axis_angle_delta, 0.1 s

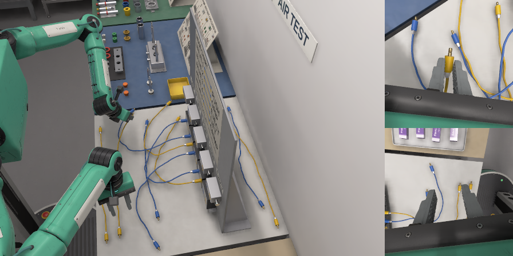R 433 -349 334, 5 -16 -99, -97 -25 -1, 40. L 481 235 121, 41 39 -82, 69 -73 0, 14. Base. Camera 540 -935 1355, 13 64 -76, 98 -19 0

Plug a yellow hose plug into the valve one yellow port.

right position: 0.0 0.0 0.0
left position: 2.0 -1.0 0.3; rotation: 0.01 0.00 -1.00 9.0; gripper: 0.0
base: 0.0 0.0 0.0
